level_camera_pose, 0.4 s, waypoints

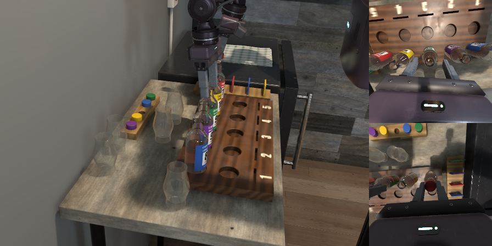R 120 369 1095, -20 98 5, 20 -1 98, 29. L 81 401 912, 13 99 -5, -37 0 -93, 64. Base. Camera 1414, 2 49 87, 100 -4 0
R530592524480598505520499598029 L520600478513599495463500407064 B500500500

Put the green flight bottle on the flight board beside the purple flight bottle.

R530595524480598505520499598000
